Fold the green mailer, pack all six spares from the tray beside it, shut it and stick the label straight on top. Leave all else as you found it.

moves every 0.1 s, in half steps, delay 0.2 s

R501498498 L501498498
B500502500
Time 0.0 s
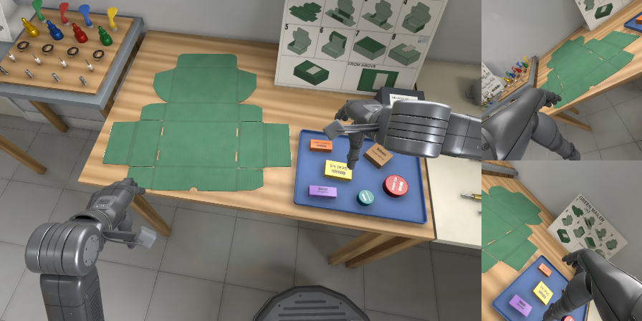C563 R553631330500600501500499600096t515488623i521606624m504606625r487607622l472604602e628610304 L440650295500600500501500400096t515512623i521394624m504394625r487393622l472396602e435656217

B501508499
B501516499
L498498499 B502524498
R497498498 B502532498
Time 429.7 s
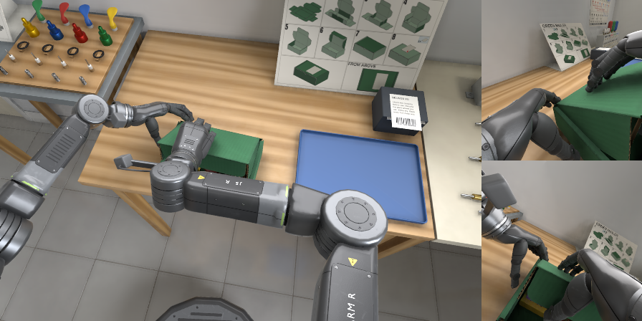C563 R467653341491592539529465589072t515490623i522576628m503578626r486578624l469580611e540614277 L454668358550583476440514422096t515512623i521409627m504393626r487393622l472396603e385628279

Ri499486497m501489499r502485496l501496499 Li500490497
hold
hold
hold
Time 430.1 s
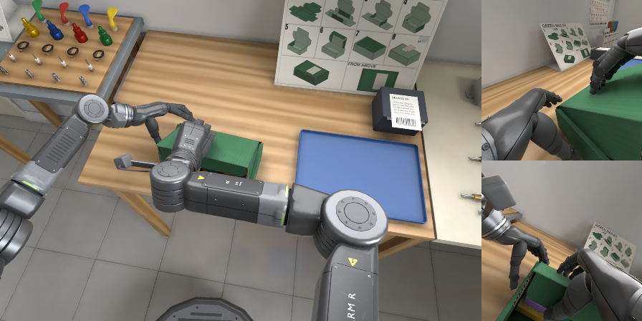C563 R467652342492591540529464589065t516490623i521569628m504572626r486571623l471572610e540613277 L454668358550583476439514422096t515512623i521397625m504393626r487393622l472396603e385628280

Rr501491498l501495499
hold
hold
hold
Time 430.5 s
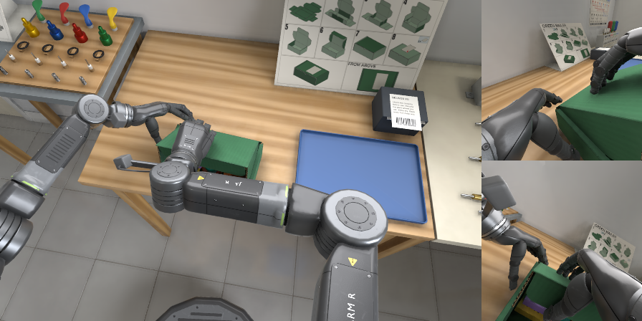C563 R467652342492591540529464588064t516490623i521568627m504571627r487570623l472568609e539613277 L454668358550583476439514422096t515512623i521399626m504393626r487393622l472396603e385628280

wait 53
R497508491496500502500t500501500i500494499m500495499r501495499
R495508485t500501500i500499500m500499500r500499500e498498499
R493508481497498501500t500499500i500501500m500501500r500501500l500501500
R494504480500498500500t500499500i500501500m500501500r500501500l500502500
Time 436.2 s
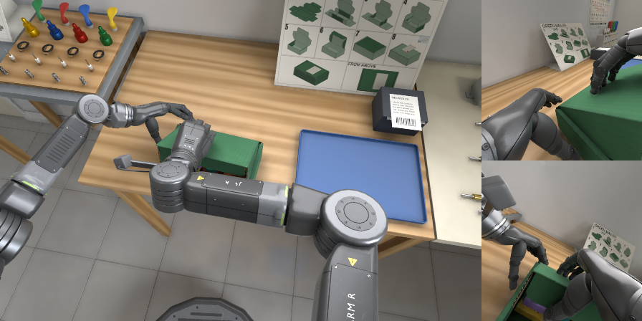C563 R467652341492591541529463588065t516490623i521568628m504572627r487571623l472567609e539613277 L454668358550583476439514422096t515512623i521398625m504393626r487393622l472396603e385628280

R495504478503500499500t500498500i500501499m500501499r500501499l500503500
R495502478504500498500t500498500i500501499m500501499r500501499l500503500
R494500477505500496500t500497499i499506498m500509498r500506499l500510500
R494498477504500498500t500501500i499514497m500518498r501516499l500520500
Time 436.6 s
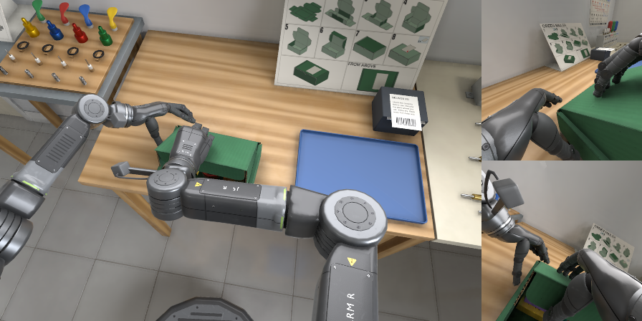C563 R466653338493590542528461588073t516486622i522573627m504576627r487575623l472569609e539614277 L454668358550583476440514422096t515512623i521398625m504393626r487393622l472396603e385628279

R494500480t500503501i499519497m500521498r501518499l499522498
R498502484498500499500t500504501i500518498m500512499r501516498l500515497
R499504490494498501500t500505502i500509500m500502500r500506499
R500504496491500503500i500502501r500501500
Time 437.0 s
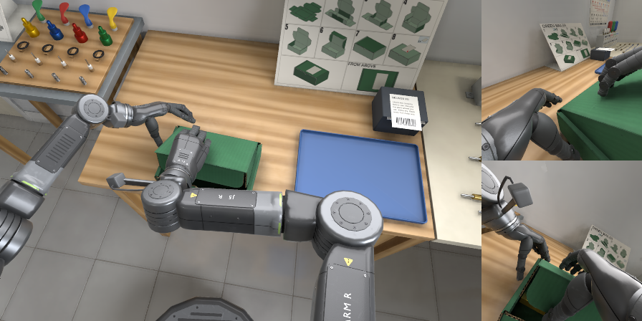C563 R465653335494590544528459587090t515484621i521587625m504592625r488590622l472590609e538615277 L454667358550583476439514422096t515512623i521398625m504393626r487393622l472396603e385628279

R502502501488500504500t499504501
R502502501488500504500t499504501
R502502501489500502500t500504501r500499500
R502504501489500502500t500511503i500497500m500499500r500498500l500499500
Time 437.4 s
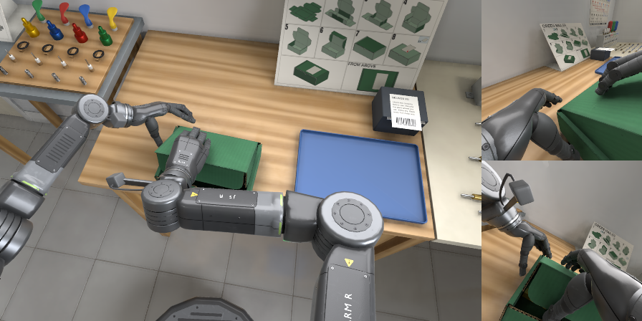C563 R464654333492592538528466590092t515488623i521595625m504595625r488596621l473595607e539615277 L454668358550583476440514422096t515512623i521398625m504393626r487393622l472396603e385628279

R500504500489500502500t500517504i500494501m500496501l500496502e501494503
R501506498491500503500t500512503i500496501m500496501
R501508498491500503500t500507501r500497501
Rm500496500
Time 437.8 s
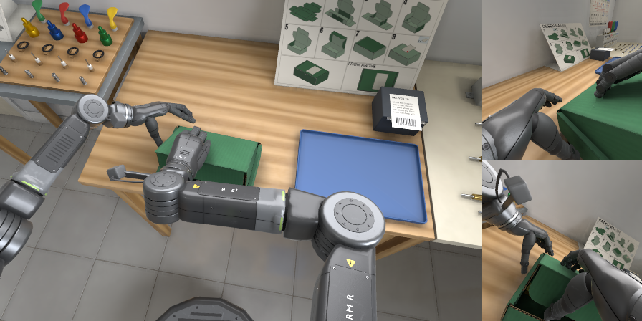C563 R464654334491594532529472592083t515496625i521593625m504595625r488595621l473591609e539614277 L454668358550583476439514422096t515512623i521398625m504393626r487393622l472396603e385628280

Rm500496500r500498500
hold
hold
Rr500498500
Rt501503501
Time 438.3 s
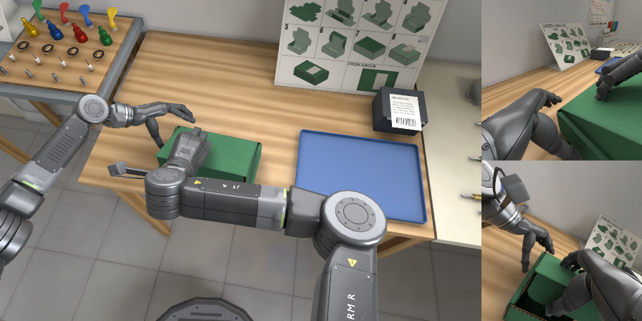C563 R464655334490595529529475592080t515497625i521591626m504594625r488593621l473590609e539614277 L454668358550583476439514422096t515512623i521398625m504393626r487393622l472396603e385628280

hold
hold
hold
Rr500498501
Rt500503500
hold
Rr500499500
hold
hold
Li500497499
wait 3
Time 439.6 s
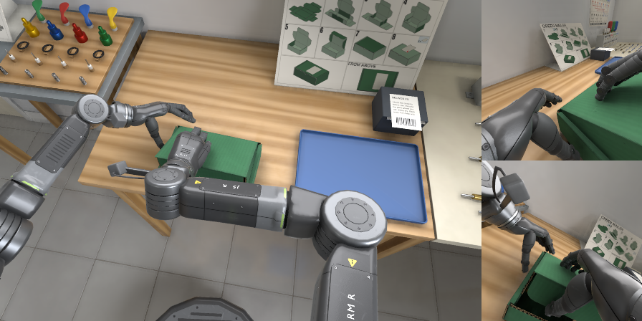C563 R464655334490595529529475592080t515497625i521591626m504594625r488593622l473590609e539614277 L454668358550583476440514422096t515512623i521396625m504393626r487393622l472396603e385628280

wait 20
R499504497497500501500i501499500
hold
hold
hold
hold
hold
hold
hold
hold
hold
hold
Rt501503501i499500500
hold
hold
hold
hold
hold
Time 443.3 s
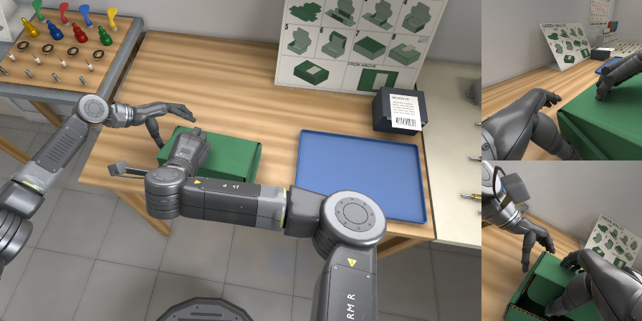C563 R464655334490595529529475592080t515497625i520591626m504594625r488593622l473590609e539614277 L454668358550583476439514422096t515512623i521395625m504393626r487393622l472396603e385628280

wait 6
R500504496496500502500
R500504496494500501500
R500506496492500502500
R500504496492500502500t500505501i500499500m500498501
R499506494491500503500
R499506494489502502500
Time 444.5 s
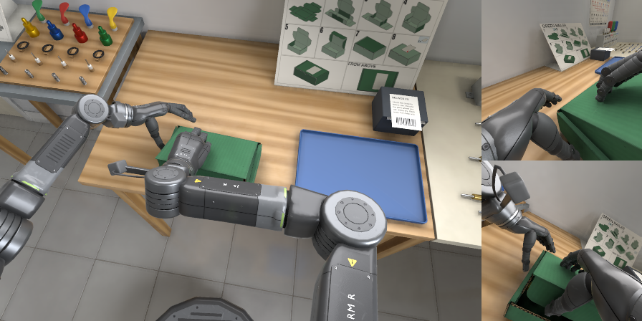C563 R464655333489596526529478593080t515497625i520591626m504594625r488593622l473590609e539614277 L454668358550583476440514422096t515512623i521395625m504393626r487393622l472396603e385628280

R500508496489502502500m500497500r500499500
R500506496490500501500
R502508494490500501500
Rt500504500i500499500
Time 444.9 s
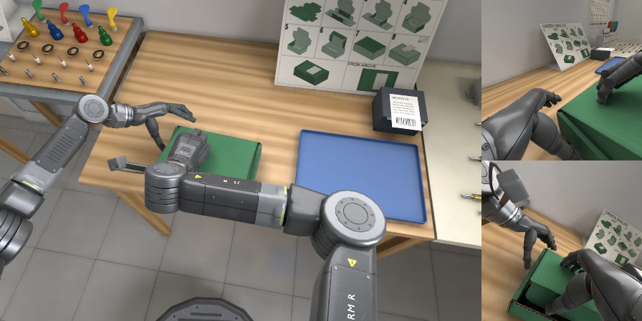C563 R464656333488597522530482594079t515499626i520591626m504595625r488593622l473590609e539614277 L454668358550583476440514422096t515512623i521395625m504393626r487393622l472396603e385628280

Rt500506500i500498500
R500506496t500507501i500497500m499494501
Rt500509501i500496500
Rt500510501i500496500m500493500
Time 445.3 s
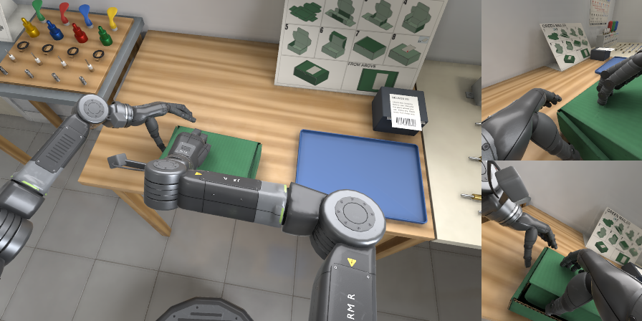C563 R464656332488597519530485594080t515499625i521590626m505596625r488594621l473590609e539614277 L454668358550583476440514422096t515512623i521395625m504393626r487393622l472396603e385628280

Rt500511501i500496500
Rt500511501i500495501m500492501l500499500
Rt500512500i500494500m499491500
Rt500513500r499497500
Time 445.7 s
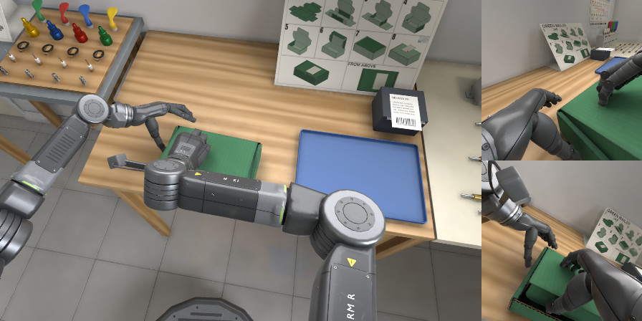C563 R464656332489597519530485594076t515502626i521589626m505596625r488594621l473590609e538614277 L454668358550583476439514422096t515512623i521395625m504393626r487393622l472396603e385628280

Rt501513500i500493500
Rm500490500l500499500
Rt500505500i500496500m500491500l500498500
Rt500501500i500498500m500492501r500498500
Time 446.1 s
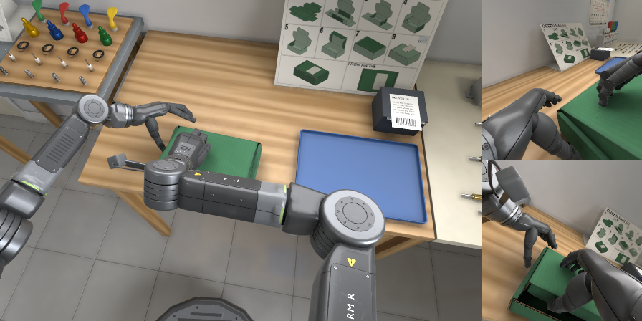C563 R464656332489597520530484594071t515506626i521588626m504596625r488593621l473589609e538614277 L454668358550583476440514422096t515512623i521395625m504393626r487393622l472396603e385628280

Rt500499500i500499500m500493501
Rt500498500i500499500
Rt500498500i500501500m499494500
hold
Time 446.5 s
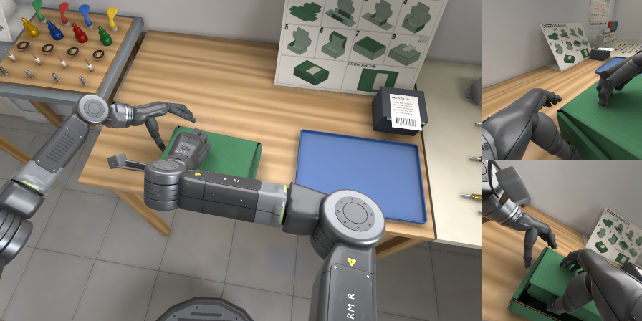C563 R464656332489597520530484594075t515502625i521588626m505596625r488593621l473587609e539614277 L454668358550583476439514422096t515512623i521395625m504393626r487393622l472396603e385628280

Rt500503500i500499500m499493500
Rt500508500i500497500m499492500
Rt500511501i500496500r500497501
Rt500509501i500497500r500498501
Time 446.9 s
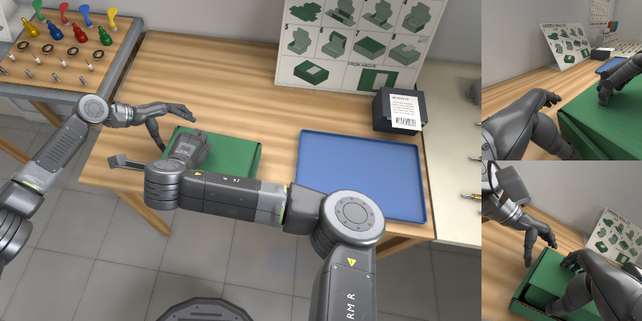C563 R464656332488597519530485594079t515498625i521589625m505596625r488593621l473587609e539614277 L454668358550583476440514422096t515512623i521395625m504393626r487393622l472396603e385628279

Rt500505500i500499500m500493500
Rt500502500r500499500
Rt500501500i500501500
Rt500500501m499494500
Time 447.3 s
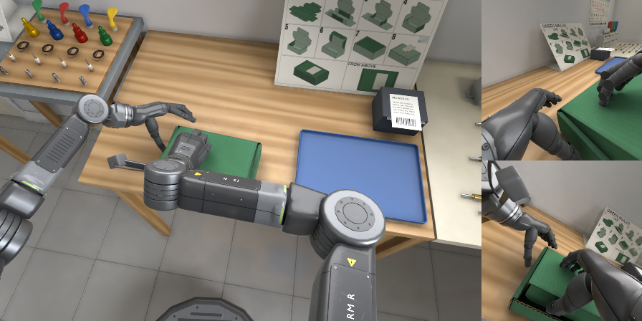C563 R464656332489597519530485594076t515501625i521588625m504596625r488593622l473587609e538614277 L454668358550583476440514422096t515512623i521395625m504393626r487393622l472396603e385628280

Ri500501500m499495501
Rt500501500
Rt500504500
Rt501509500i500497500m500493500r500498500
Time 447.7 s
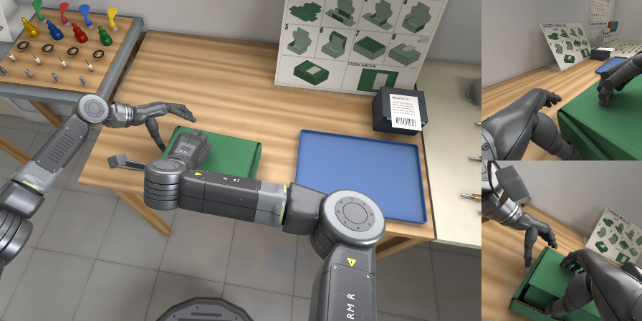C563 R464656332488597519530485594081t515497625i521589625m504596625r488593621l473587609e538614277 L454668358550583476439514422096t515512623i521395625m504393626r487393622l472396603e385628280

Rt501512501i500496500m500492500
Rt501509501i500497500
Rt500507501i500499500m500493500
R500506496494500501500t500502501i500503501m500496501r500502501l499504499
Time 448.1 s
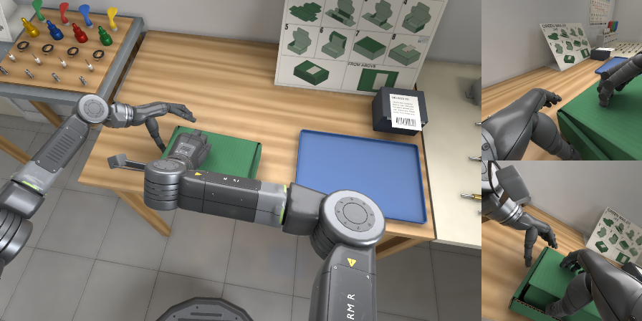C563 R464656332488597519530485594077t515499625i521587625m504596625r488593621l473587609e539614277 L454668358550583476440514422096t515512623i521395625m504393626r487393622l472396603e385628280

R500506493490500501500t500496500i500508501m500502501r500507501l500507498
R500508493490500501500t500493500i500510501m500506501r500507500l500510497
R500508493490500501500t500493499i500511499m499506500r500507499l500508497
R500510493490500501500t500496499m499505500l500506498
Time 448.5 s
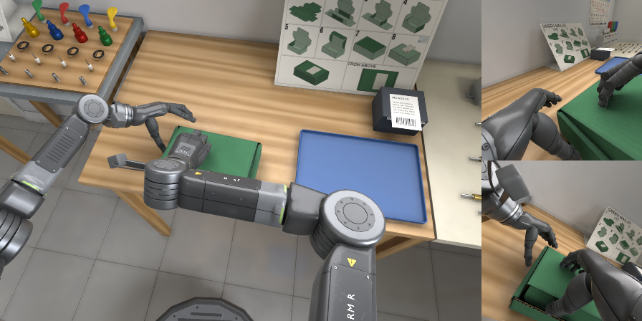C563 R464657331489598516530488595084t515496625i521594626m505598625r488597622l473593607e538614277 L454667358550583476439514422096t515512623i521395625m504393626r487393622l472396603e385628280

R500510493490500501500t500499500m499503500l500504498
R500512493491502499500r500501500
R502510494491502499500m499500501
R502510494490500501500
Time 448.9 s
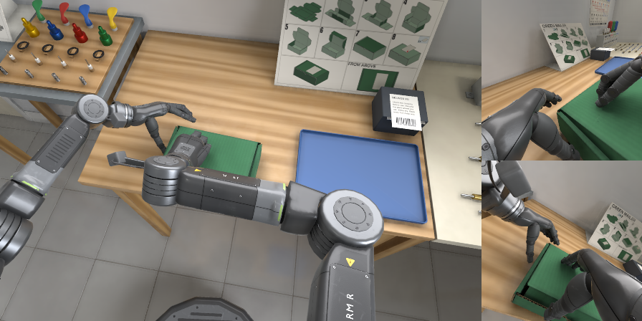C563 R464658331489599512530492595096t515491624i521600626m505604625r488602621l473601604e537614277 L454668358550583476440514422096t515512623i521395625m504393626r487393622l472396603e385628280

R502508497490500501500m499497501
R502508497491500499500
R502508497493502500500m498496501
R502506497494502501500m498495501
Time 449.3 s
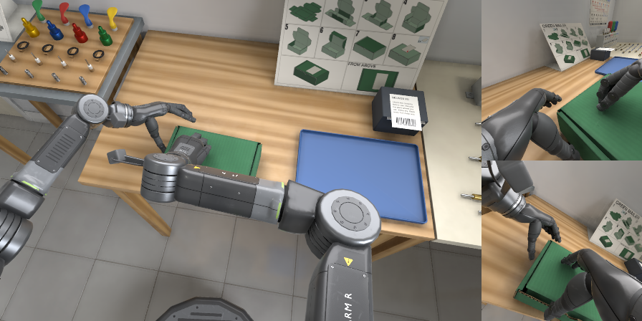C563 R463659330489599507530497595096t515491624i521600626m505606625r488603621l472602604e537614278 L454668358550583476439514422096t515512623i521395625m504393626r487393622l472396603e385628280

R503506495494500501500m498494501
hold
Rm498493501
R500506496
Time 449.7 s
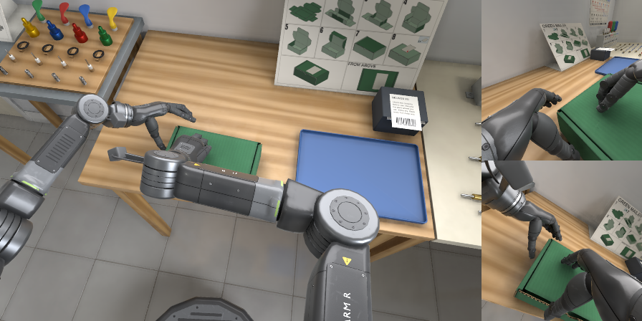C563 R463659330489599505530499595096t515492624i521600626m504605625r488603621l472602604e537614278 L454668358550583476440514422096t515512623i521395625m504393626r487393622l472396603e385628280

Rm499493501
Rm499493501
hold
Rm499492502
Rm500492502
hold
Rm500492501
hold
hold
Rm500492501
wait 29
Rm500493501
hold
R499502494497500501500
R499498494500500500500
R499492494e498490503
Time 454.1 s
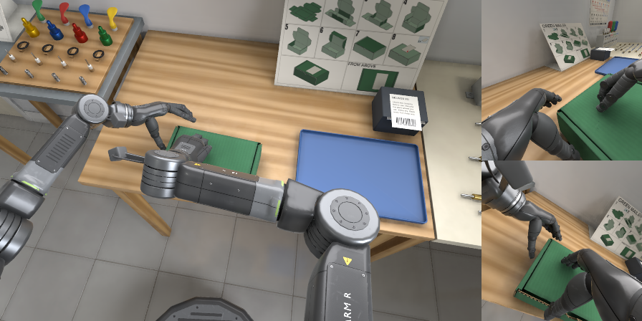C563 R464659330489599505530498595095t515492624i521600626m504602625r488603621l472602604e536614278 L454668358550583476439514422096t515512623i521395625m504393626r487393622l472396603e385628280

R499486497503500499500m500497501
R501480498506500499500m500502500
R501482498507500497500m500505499
R502484497506500499500m500506499
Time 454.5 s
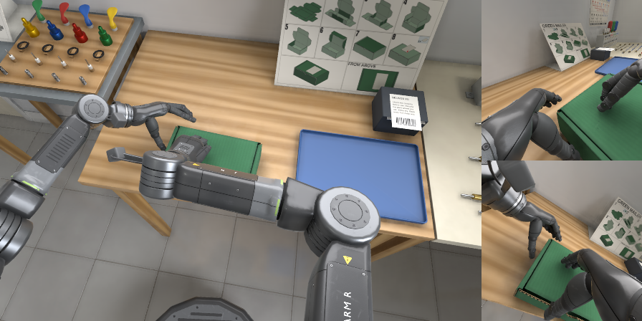C563 R463658330490599506530497595091t515492624i521600626m504596626r488603621l472602604e536612278 L454668358550583476439514422096t515512623i521395625m504393626r487393622l472396603e385628279

R499488497
hold
R501496498
hold
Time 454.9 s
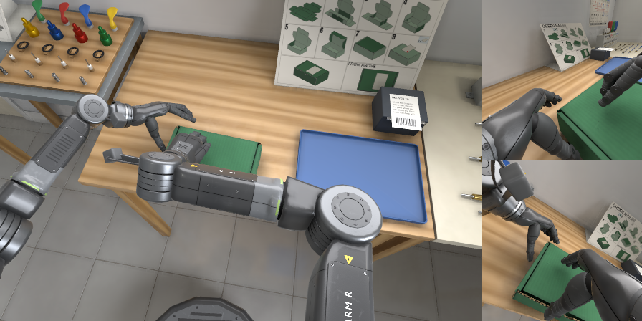C563 R463655330491599509530494595095t515492624i521600626m504602625r488603621l472602604e536612278 L454668358550583476440514422096t515512623i521395625m504393626r487393622l472396603e385628279

hold
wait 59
R516490486507500497500t500505500i500499499m500496500r500495500l500497502
R532480473512498493500t500510500i500494499m500490500r500489500l500492504
R554468461516498489500t500512500i500493499m500488500r500487500l500491504
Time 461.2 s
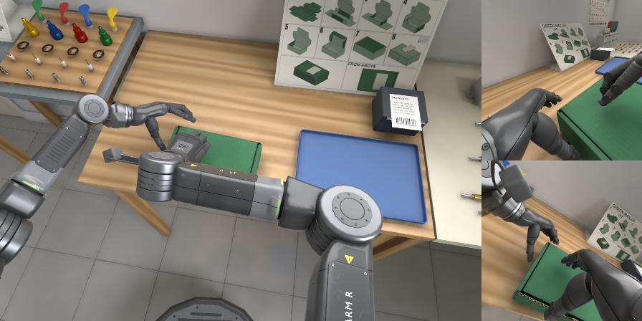C563 R464655330491599509530494595094t515492624i521600626m504602625r488603621l472602604e537611278 L454668358550583476439514422096t515512623i521395625m504393626r487393622l472396603e385628279

R567462455519496489500t500511500i500494499m500488500r500487500l500491504
R580466461520496487500t500512500i500492499m500488500r500487500l500491502e571476475
R588474471523496486500t500512500i500489500m500488500r500489500l500489501
R596482488522498488500t500504500i500489500m500495500r500495500l500495500
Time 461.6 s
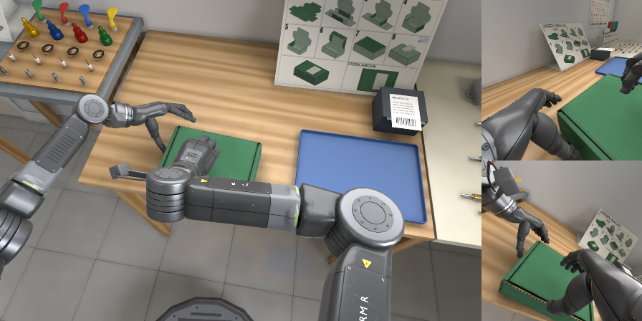C563 R474649323497598521527480594069t515506625i521592626m504588625r488586621l473591608e549608274 L454668358550583476439514422096t515512623i521395625m504393626r487393622l472396603e385628279

R599488497520498491500t500503500i500495500m500495500r500497500l500496500e586488448
R601490506517498492500t500503500i500495500l500497500
R599492509516498494500
R602494511518498495500t500507499i500495499m500498499
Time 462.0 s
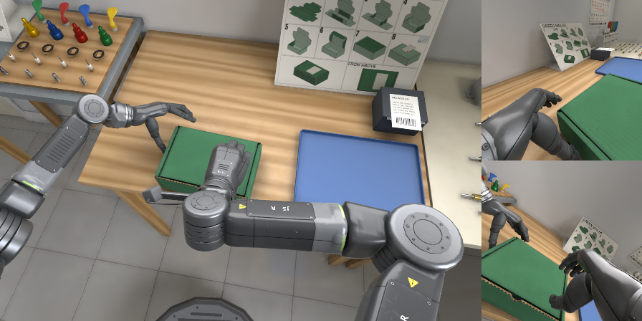C563 R493646321504594535523465591050t515514625i521580625m504578626r488578621l473582609e565605264 L454668358550583476440514422096t515512623i521395625m504393626r487393622l472396603e385628279

R605494515519498493500t500501500i500499500m500500499e577490421
R606496516520498494500m500501500
R610494518520498494500
R612496518518498495500m500500501
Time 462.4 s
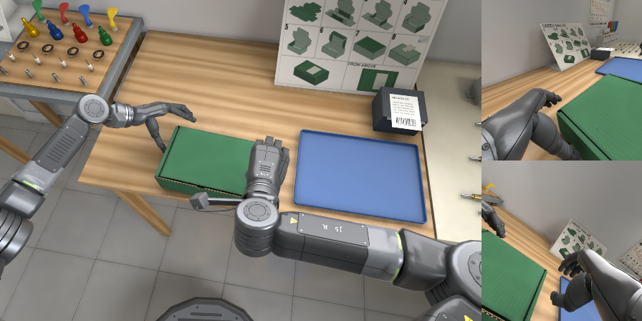C563 R514644324508588546520453586043t515519624i521576625m504576625r488578621l473580609e580604249 L454668358550583476439514422096t515512623i521395625m504393626r487393622l472396603e386628279

R610494518518498495500e549486417
R608496520518498495500
R605498522520498494500
R603500521520498494500
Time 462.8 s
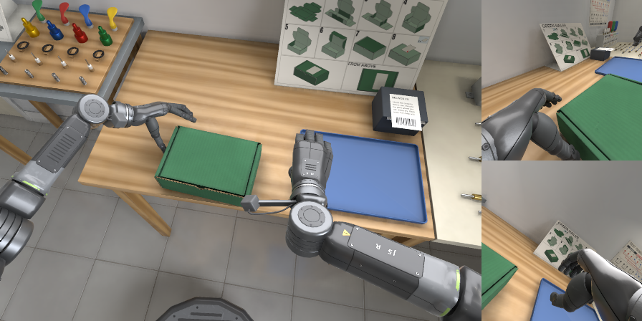C563 R536644328510582557517442580045t515517625i521577625m504577626r488578621l473580609e590602232 L454668358550583476439514422096t515512623i521395625m504393626r487393622l472396603e385629280

R601504520518500495500
R604508520517500496500
R602508518516500498500
R604512520516500498500e505498477
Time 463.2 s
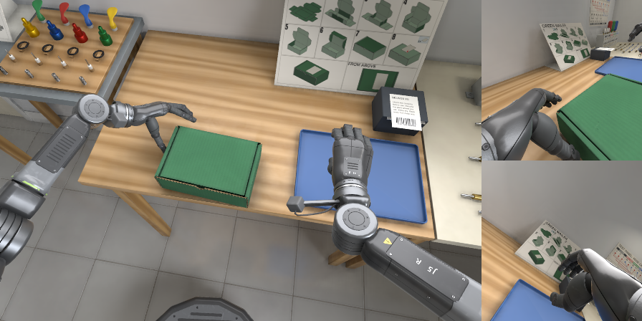C563 R557644332513574566514433573045t515517625i521577625m504577626r488578621l473580609e593602221 L454667358550583476439514422096t515512623i521395625m504393626r487393622l472396603e385628280

R606518521517500496500
R604526524517500496500
R597532522516500498500
R594532525516500498500
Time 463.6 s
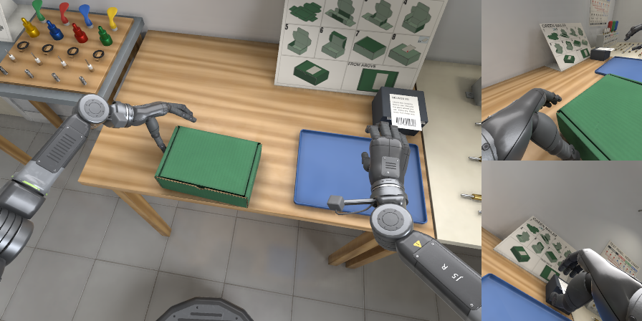C563 R578647337514566574512425565045t515517625i521577625m504577626r488578621l473580609e594603218 L454667358550583476440514422096t515512623i521395625m504393626r487393622l472396603e386628280

R589532524516500498500
R576532525514500497500e485526538
R563532524513500499500
R544526521510500499500
